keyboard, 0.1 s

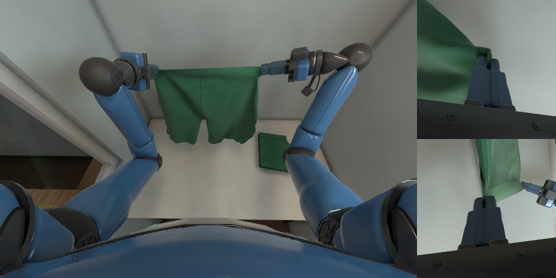R 189 303 472, -88 34 33, -34 0 -94, 2. L -188 304 475, 16 47 87, 9 -88 47, 3. Base. Head 0 57. Camera 956, 0 84 54, 100 0 0

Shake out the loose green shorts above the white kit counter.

R> z2 L> x1
